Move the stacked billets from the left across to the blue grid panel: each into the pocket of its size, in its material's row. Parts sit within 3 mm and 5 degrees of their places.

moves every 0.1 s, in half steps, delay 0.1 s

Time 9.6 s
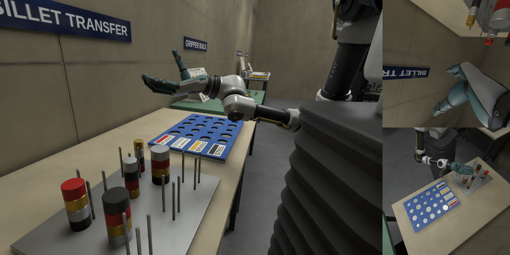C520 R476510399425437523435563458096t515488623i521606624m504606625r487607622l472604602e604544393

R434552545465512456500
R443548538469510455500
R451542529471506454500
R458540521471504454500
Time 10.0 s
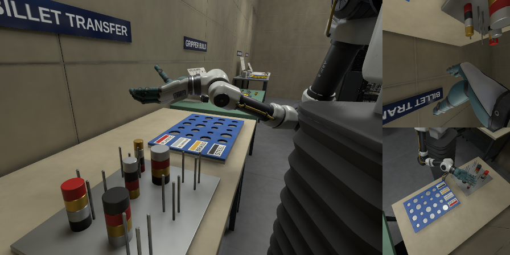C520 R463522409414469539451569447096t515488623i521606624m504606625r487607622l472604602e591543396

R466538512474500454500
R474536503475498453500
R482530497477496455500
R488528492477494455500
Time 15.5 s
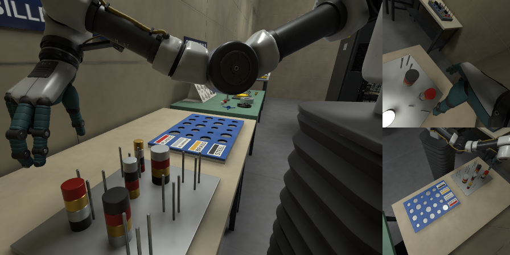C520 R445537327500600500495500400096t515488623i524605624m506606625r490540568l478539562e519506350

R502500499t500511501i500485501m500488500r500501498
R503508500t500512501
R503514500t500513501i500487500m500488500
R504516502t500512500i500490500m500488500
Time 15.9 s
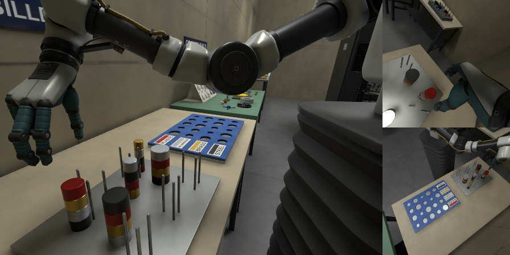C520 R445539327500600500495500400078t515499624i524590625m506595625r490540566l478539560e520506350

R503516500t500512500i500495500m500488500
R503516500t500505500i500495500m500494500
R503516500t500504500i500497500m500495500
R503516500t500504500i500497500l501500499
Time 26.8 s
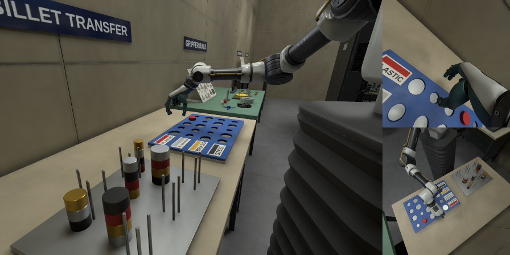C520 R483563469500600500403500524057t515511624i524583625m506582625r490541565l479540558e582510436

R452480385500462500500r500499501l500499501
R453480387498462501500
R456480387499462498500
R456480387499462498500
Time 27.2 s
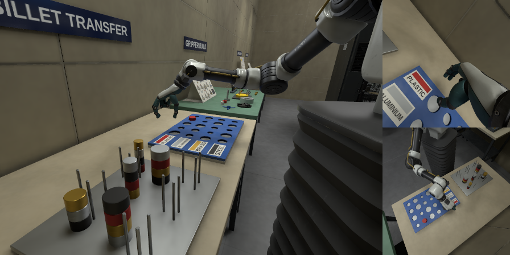C520 R474560450500600500400500502057t515511624i524583625m506582625r490540566l478539559e577516431

R459480384500462500500
R460480386498462501500
R462480385498462501500
R463480383500462500500
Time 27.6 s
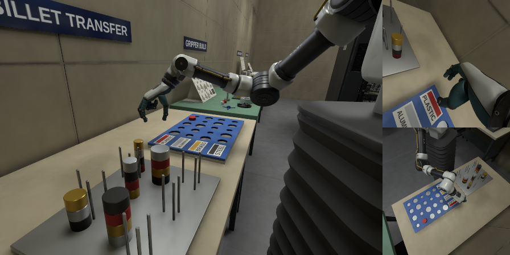C520 R465556425500600500404500473057t515511624i524583625m506582625r490540566l478539559e563526417

R466480384500462500500
R468480382500464500500
R469480381500462500500
R472480382500462500500
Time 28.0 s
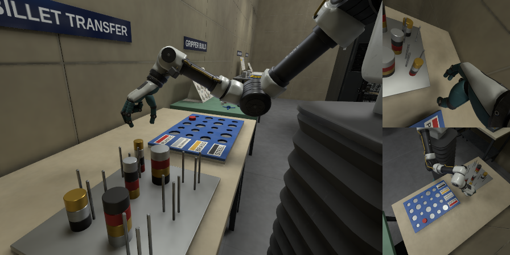C520 R458553402500600500414500449057t515511624i524583625m506582625r490540566l478539559e551530400

R473480383500462500500
R475482382500462500500
R477486381500462500500
R478492379500464500500
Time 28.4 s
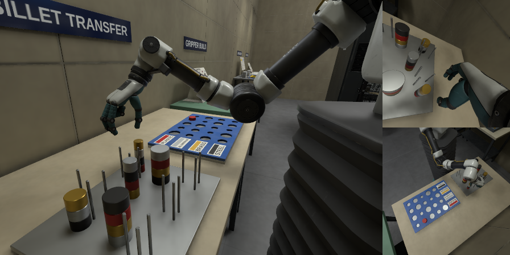C520 R452550379500600500430500428057t515511624i524583625m506582625r490540566l478539559e539529383

R481498380500464500500
R482500378500462500500
R484500377500462500500
R484504380500464500500
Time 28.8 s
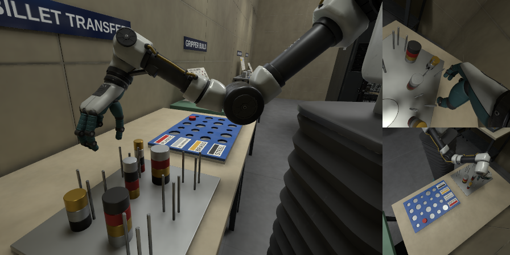C520 R448551355500600500451500413057t515511624i524583625m506582625r490540566l478539559e531524366

R488514382500464500500
R489524386498464501500
R494532405498472501500
R497536428498480501500
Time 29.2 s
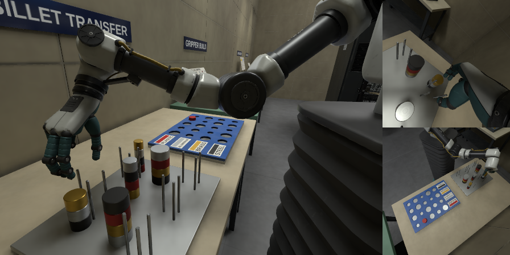C520 R445555333500600500473500404057t515511624i524583625m506582625r490540566l478539559e526517353

R500530462500490500500
R502520486
R500508497
R502504499
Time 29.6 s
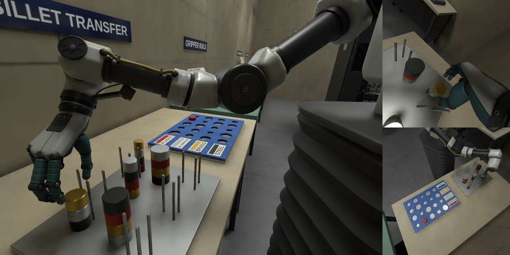C520 R444561329501600500477500403057t515511624i524583625m506582625r490540566l478539559e525515351

hold
hold
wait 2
R503498500
R504498502
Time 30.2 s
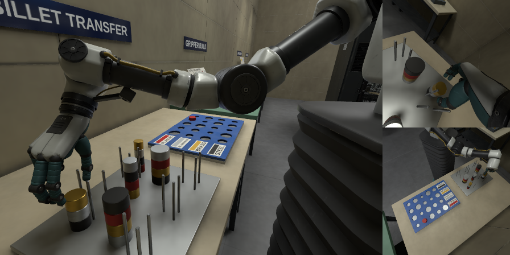C520 R444561329501600500477500403057t515511624i524583625m506582625r490540566l478539559e525515351

hold
hold
hold
R502512499t500512500i500488500m500488500
R502524499
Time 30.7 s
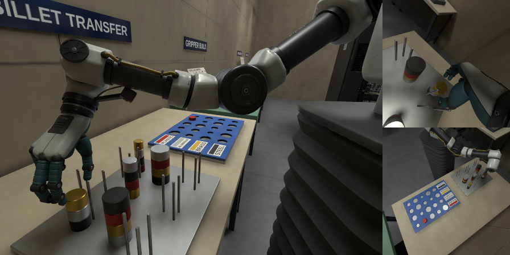C520 R445561329500600500477500403056t515511624i524583625m506582625r490540566l478539559e525515351

R502526499t500512500i500488500m500488500
R503516498t500509500
Rt501505499m500497499
R504504499t502522494i498489497m500489496r500500497l501501498
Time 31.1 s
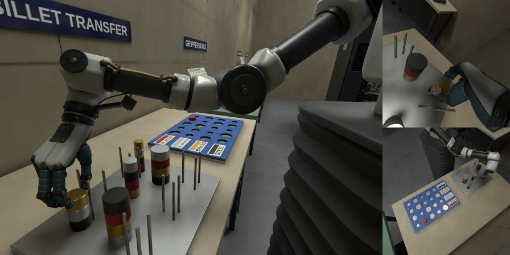C520 R444566329500600500477500403034t515522625i524571626m506571626r490540566l478539559e525516351

Rt504538485i497480494m500481492
Rt505541481i497478492m500479491r500500497l501501497
Rt505543481i497475492m499477491r500500497
Rt505542481r500500497l500500498
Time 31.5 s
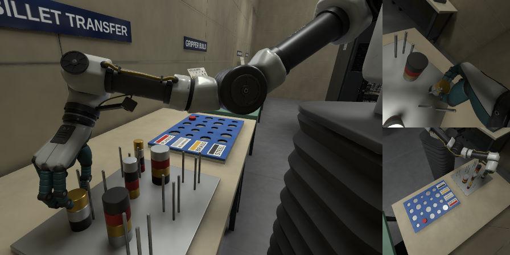C520 R444566329500600500477500403031t515524624i523571625m506570625r490540563l479540557e525516351

Rr500500497l500500498
Ri498476492m501478491r500500497l500500498
Rt505540483i498477493m501479492l500501498
Rt504537485i498479494m501481493r500501497l500501498
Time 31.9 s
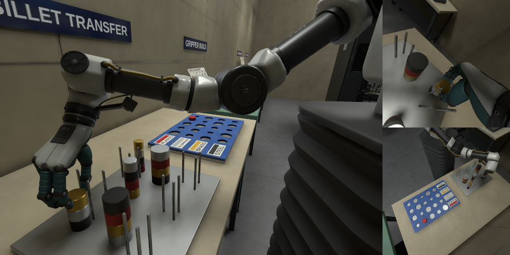C520 R445566329500600500477500403031t515524624i524570625m505570625r490540560l479540554e525515351

R503502500t503534487i497481494m500482493l500501498
R503490500t503532488i498482495m500483494r500501498l500501498
R503468500t503530489i498483495m500484494r500501498
R502438499t503529490
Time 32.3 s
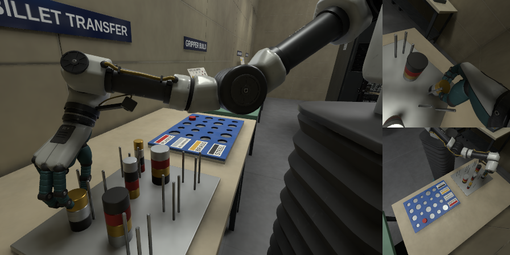C520 R445566329501600500477500403031t515524624i524570625m506570625r490541557l478541552e525516351

R502408499i497484496m500485495r500501499
R504408515501506502500t503530489i497483495m500484494r500502499
R504432540501518502500t503531489
R505462565500532500500
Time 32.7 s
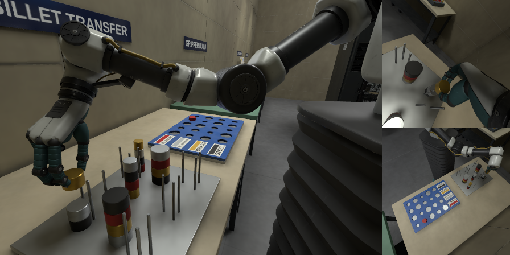C520 R445550331500600500474500403032t515524624i524570626m506570625r490543556l478542551e526516352

R507482579499538498500t503534487i498481494m499482493
R508490583499540498500t503535487i498480494
R509494582500540500500
R509496579501540502500
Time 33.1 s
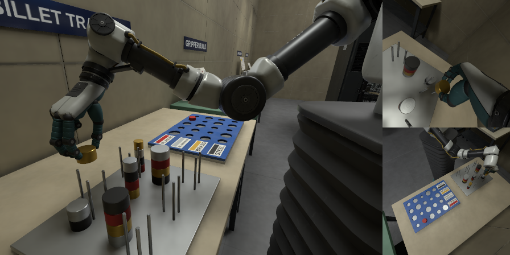C520 R446547347500600499450500413031t514524624i525570625m506570625r490543556l478542551e530523361

R512496580503540500500t504534487
R514496581502542499500
R514494581500542500500
R514496578500540500500
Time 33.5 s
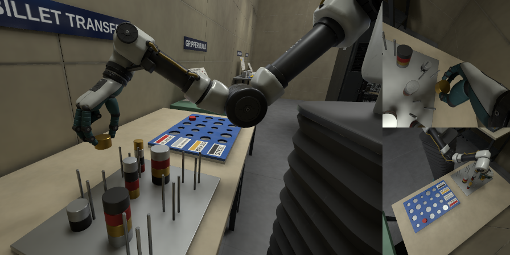C520 R448547364500600500428500431031t514524624i525570625m505570625r490543556l478542551e536529370

R515496577500540500500
R517496576500540500500t505533488i496481494
R520498576500540500500
R521502575502540499500
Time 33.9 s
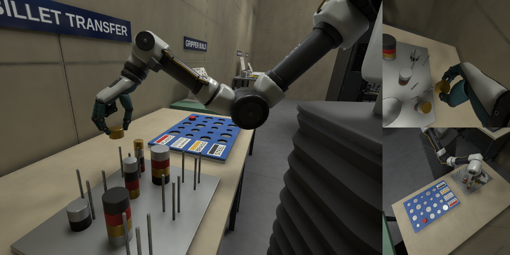C520 R451548379500600499412500453031t514524624i524570625m505570625r490543556l478542551e542532380

R523504574502540499500
R523506574501540502500t504535487
R523504574501540502500
R526506574500542500500
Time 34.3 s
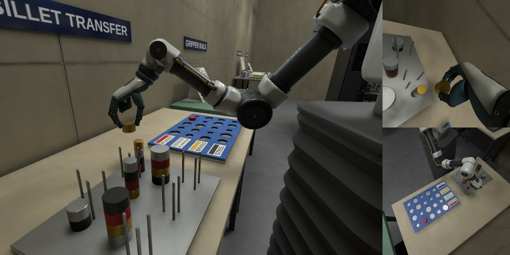C520 R455549395500600500402500479031t515524624i523570625m505569625r490543556l478542551e550535389

R527504573502542499500
R529506572502540499500
R529504569501540502500
R530506570501540502500
